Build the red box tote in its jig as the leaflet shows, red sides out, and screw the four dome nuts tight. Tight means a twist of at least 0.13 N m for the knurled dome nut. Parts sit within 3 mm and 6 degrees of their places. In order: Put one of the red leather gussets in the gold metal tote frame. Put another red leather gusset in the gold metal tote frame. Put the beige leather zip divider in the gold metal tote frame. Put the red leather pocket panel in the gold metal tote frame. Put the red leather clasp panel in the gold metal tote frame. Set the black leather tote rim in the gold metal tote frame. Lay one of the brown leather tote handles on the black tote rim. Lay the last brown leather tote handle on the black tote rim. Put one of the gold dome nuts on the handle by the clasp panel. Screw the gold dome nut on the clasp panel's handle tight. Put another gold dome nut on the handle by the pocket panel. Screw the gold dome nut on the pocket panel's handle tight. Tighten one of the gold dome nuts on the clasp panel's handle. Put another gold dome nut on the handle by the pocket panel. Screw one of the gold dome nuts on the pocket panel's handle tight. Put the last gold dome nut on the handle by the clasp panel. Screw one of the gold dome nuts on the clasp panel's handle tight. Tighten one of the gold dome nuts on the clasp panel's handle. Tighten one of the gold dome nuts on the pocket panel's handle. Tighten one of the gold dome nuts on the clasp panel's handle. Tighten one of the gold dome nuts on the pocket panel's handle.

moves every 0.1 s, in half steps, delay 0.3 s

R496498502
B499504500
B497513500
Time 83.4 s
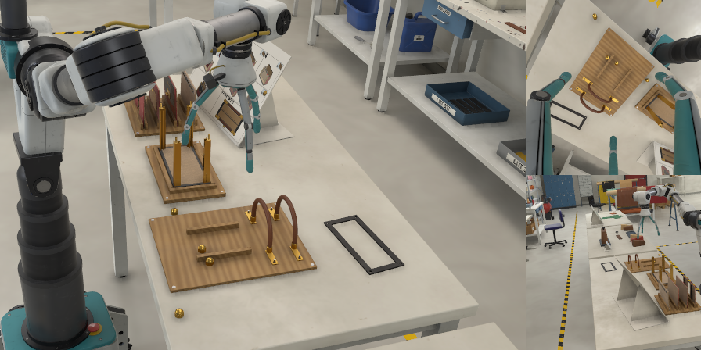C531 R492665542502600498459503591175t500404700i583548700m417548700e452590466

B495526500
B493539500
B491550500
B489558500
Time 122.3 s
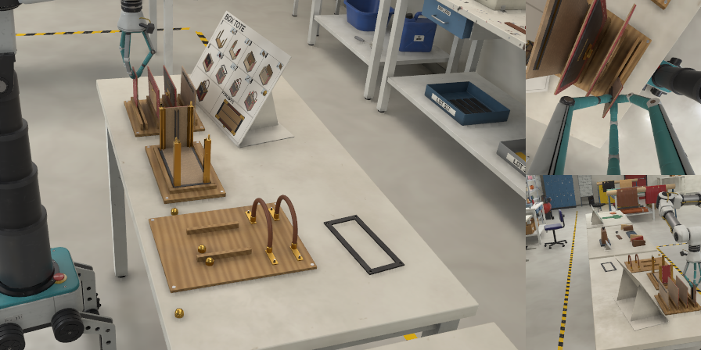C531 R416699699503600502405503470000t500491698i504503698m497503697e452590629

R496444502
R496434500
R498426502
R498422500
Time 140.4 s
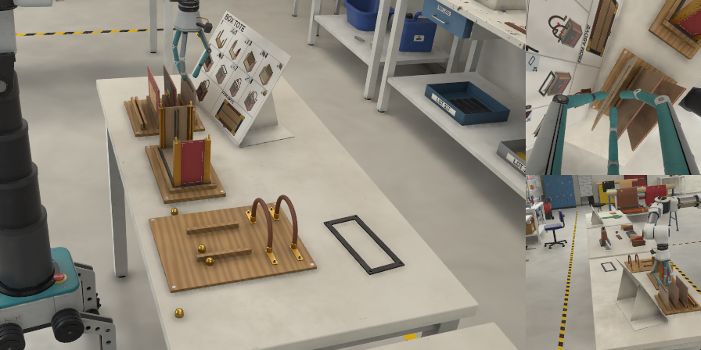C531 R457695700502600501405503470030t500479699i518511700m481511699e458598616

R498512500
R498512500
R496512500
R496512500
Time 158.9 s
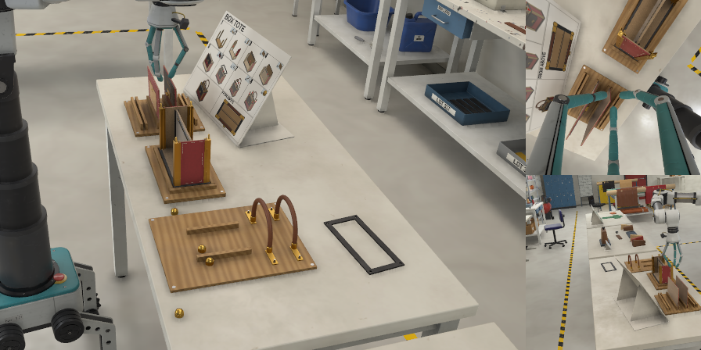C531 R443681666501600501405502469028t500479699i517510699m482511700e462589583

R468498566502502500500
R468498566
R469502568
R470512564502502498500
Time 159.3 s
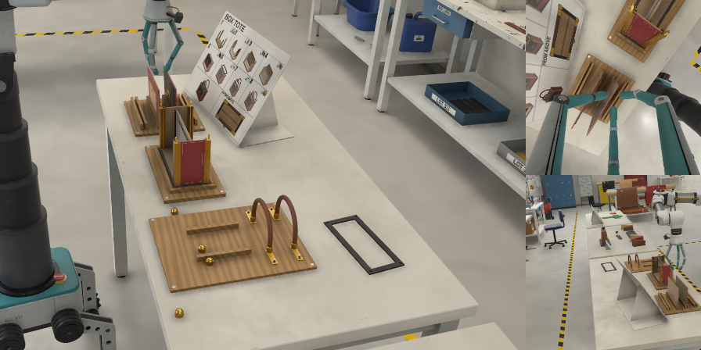C531 R438681676502600501405502470028t500479699i517510699m482511700e462588595

R474526556
R481538541
R486546525e494522528
R493546513
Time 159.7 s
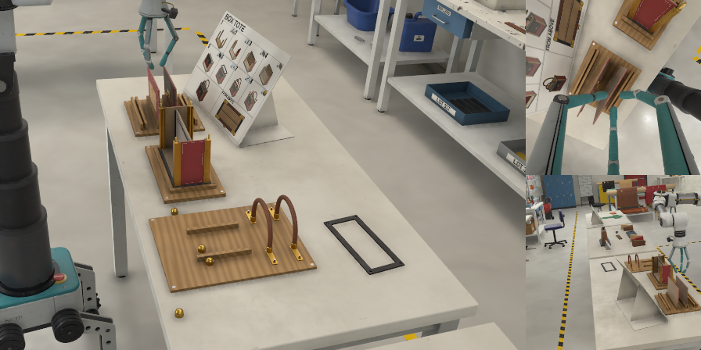C531 R434683687502600501404502471028t500479699i517510699m482511700e460590606

R496540504
R498528500
R498518500500500500500
R496510500
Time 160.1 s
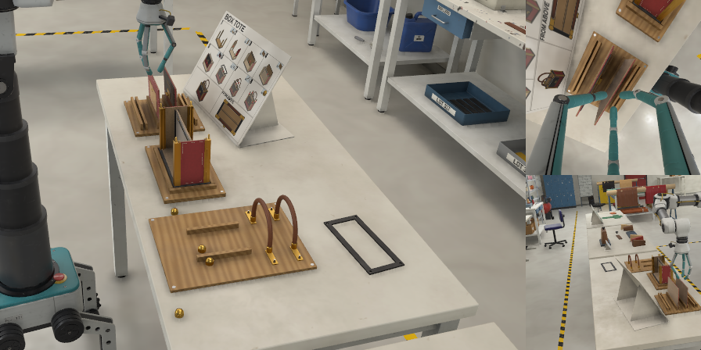C531 R432690691502600501404503471028t500479699i517510699m482511700e459593612

hold
hold
hold
R498502500
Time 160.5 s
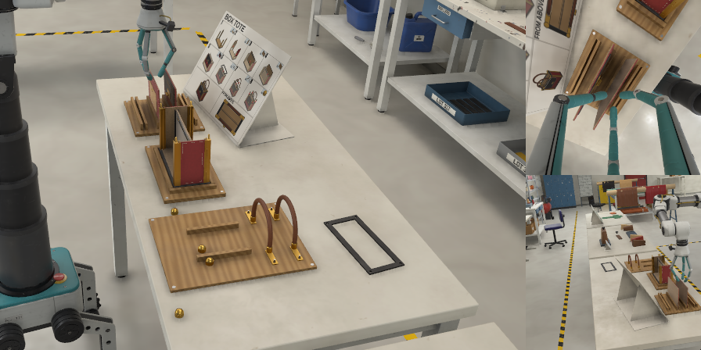C531 R432693691502600501404503471028t500479699i517510699m482511700e459595613

R498504502
R498508502
R498512500
R496514500
R496516500
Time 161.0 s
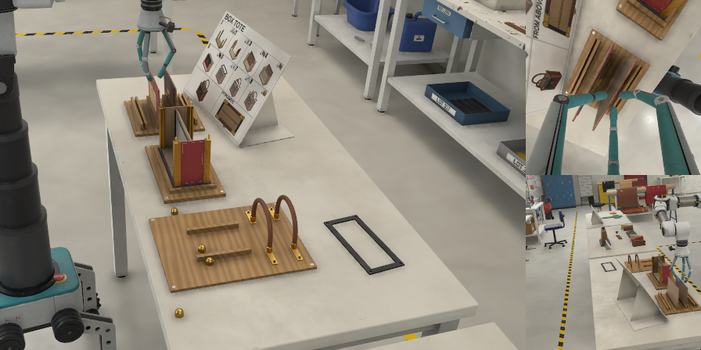C531 R432694691502600501404503471028t500479699i517510699m482511700e459595613

R496514500
R498514500
R498512500
R498510502
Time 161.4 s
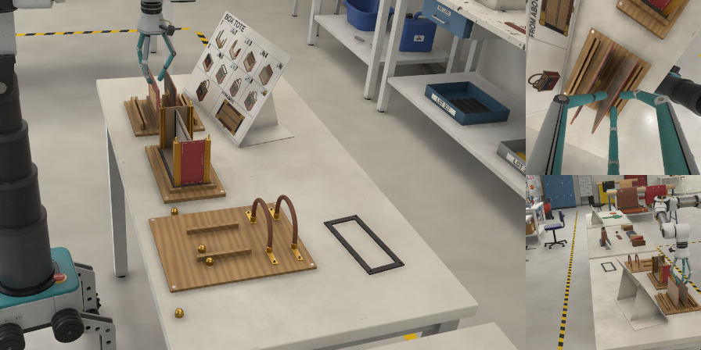C531 R432696691502600501404503471028t500479699i517510699m482511700e459597613

hold
hold
hold
Rt500505500i496498500m505497499
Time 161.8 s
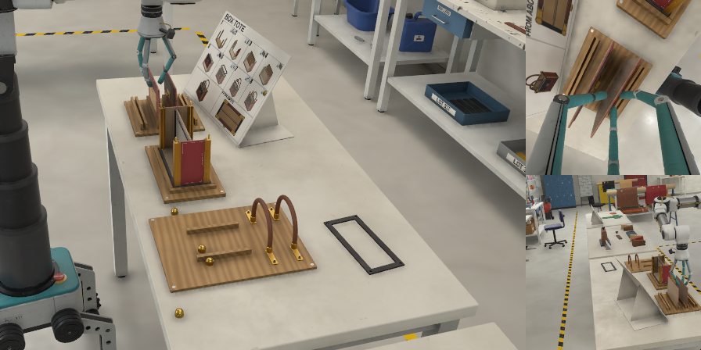C531 R432699691502600501404503471028t500479699i517510699m482511700e459598613

hold
Rt500505500i496498500m505497500
Rt500505500i496498500m503498500
Rt500505500i497498500m503498500
Rt500505500i497497500m504497500
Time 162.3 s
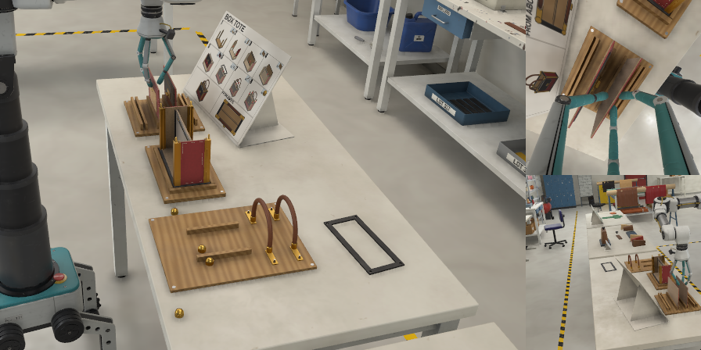C531 R432699691502600501404503471021t500483699i515509699m486509699e459598614

Rt500505500i497497500
Rt500505500i496498500m504498500
Rt500499500i496498500m504497500
Rt500499500i501500500m505497500
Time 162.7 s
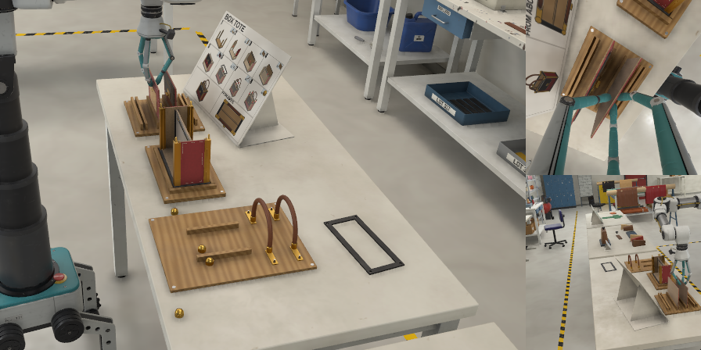C531 R432699691502600501404503471011t500489699i511506699m490506699e459598614

Ri501500500
Rt500503499i498499499m502498499
Rt500514495i483490493m516490492
Rt500526489i469482484m530482483
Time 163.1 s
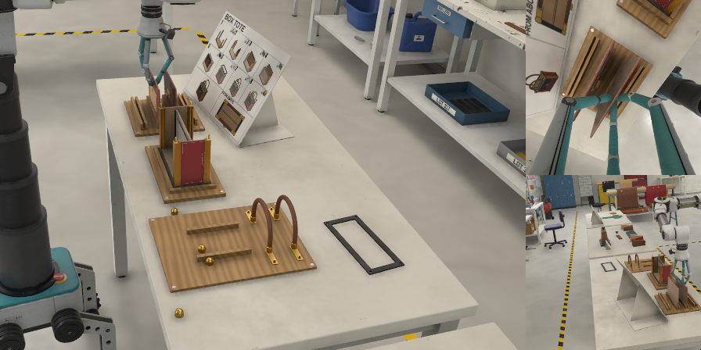C531 R432699691502600501404503471006t500489700i508505700m493504700e459598614

Rt500533484i462478477m538477475
hold
R496496500i464478478m537477476
R496488500t500530486
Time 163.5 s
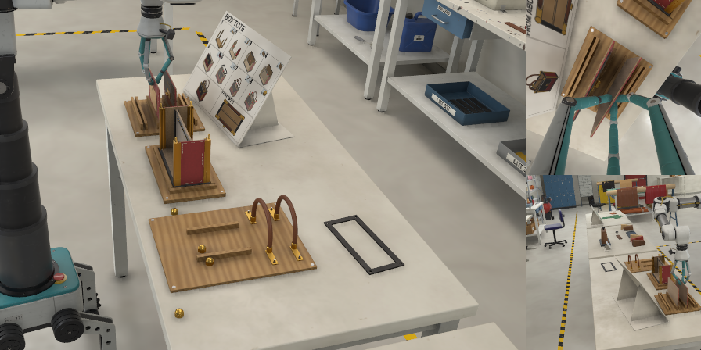C531 R432699691502600501404503471000t500492699i505503698m496503699e459598614

R498478500
R498462500
R498446500
R498432500
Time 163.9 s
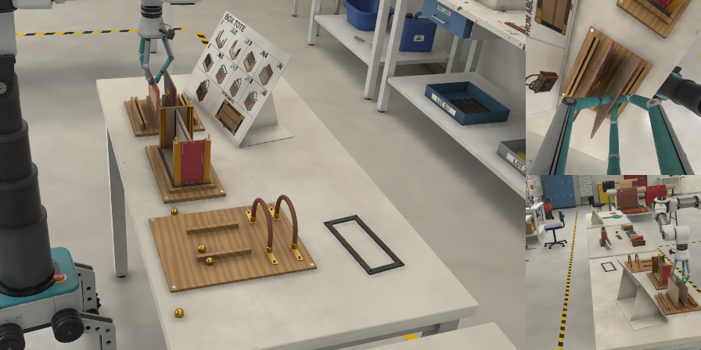C531 R432699691502600501404503471000t500493698i504504698m497504699e459598614

R498424502
R498420500
R496420500
R496418500
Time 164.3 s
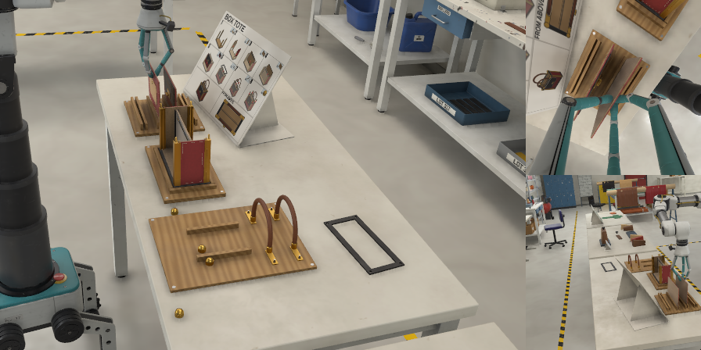C531 R432692691502600502404503471000t500493698i504504698m497504699e459595612

R496418502
R496418500
R496418502
R496422500e495458490
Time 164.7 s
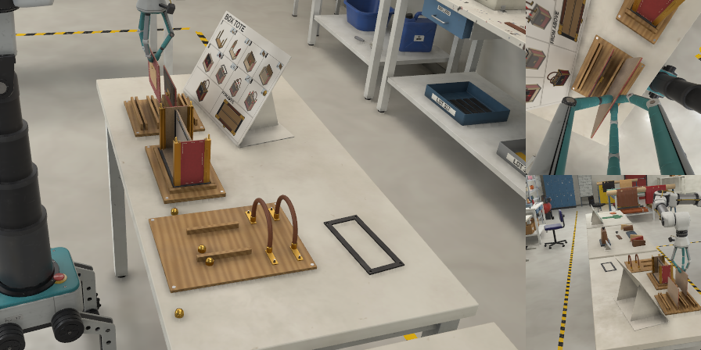C531 R432679691502600502404503471000t500493698i504504698m497504699e459588611

R496426500
R496440500
R496454500
hold
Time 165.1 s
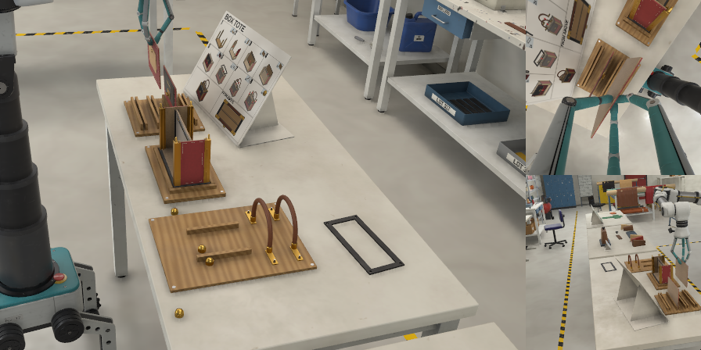C531 R432666691502600502404503471000t500493698i504504698m497504699e458582610

R498486502
hold
hold
hold
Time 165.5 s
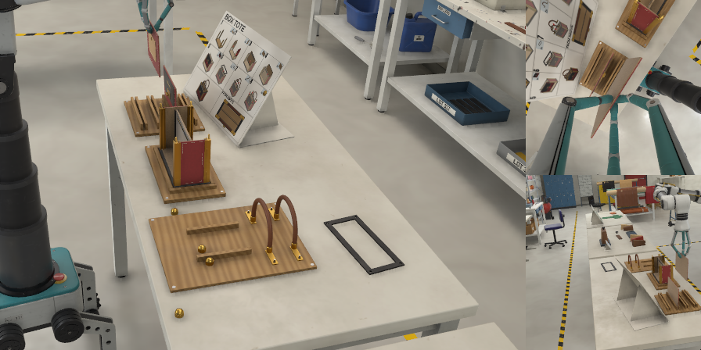C531 R432658691502600502404503471000t500493698i504504698m497504699e457577609

R498498498500486500500
R500498494500472500500
R503496490500460500500
R507496485500456500500
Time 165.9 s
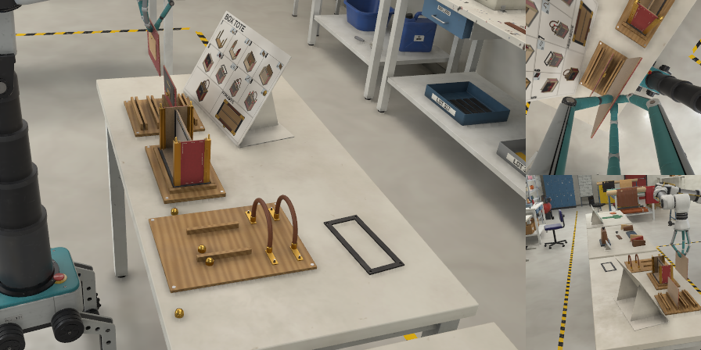C531 R432658691502600501404503471000t500493698i504504698m497504699e457577609

R511496479500456500500
R512498475500456500500
R516498469500456500500
R518498463500456498500
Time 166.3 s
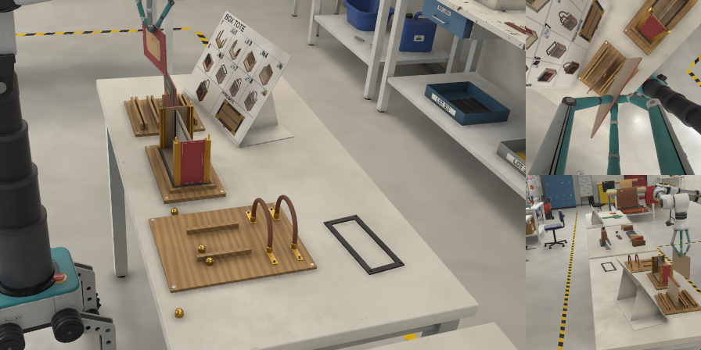C531 R433658689502600502413503451000t500493698i504504698m497504699e458578607

R519498461500456498500
R521496458500456500500
R521496460498456500500
R519496461498454500500
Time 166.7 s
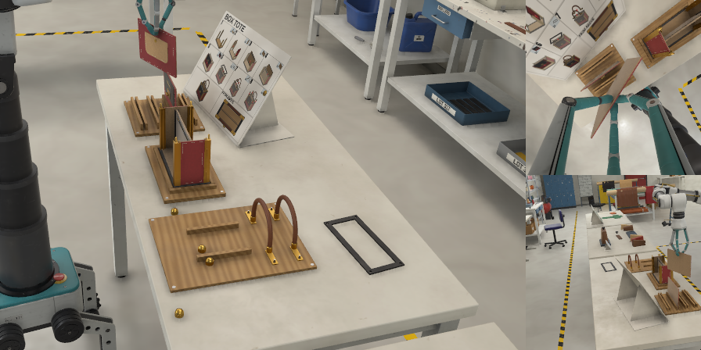C531 R437658685501600503427503432000t500493698i504504698m497504699e459579602

R519498461500454500500
R519498461500454500500e503504452
R521498460500456500500
R521496460500456498500
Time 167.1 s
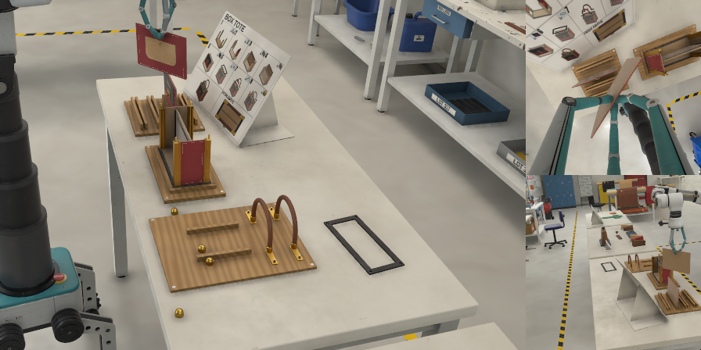C531 R441657679501600503447503415000t500493698i504504698m497504699e460581595

R522496462500456500500
R521496460498456500500
R521498460498456500500
R521496460500456500500
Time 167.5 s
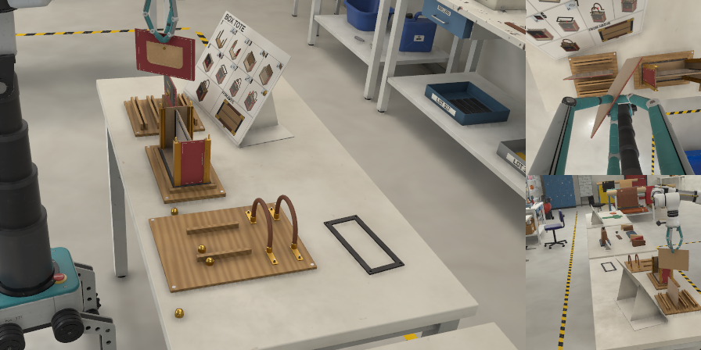C531 R445657673500600503469503405000t500493698i504504698m497504699e461581587

R521496460500456500500
R521496460500456500500
R521496460500456498500
R521496460500454498500
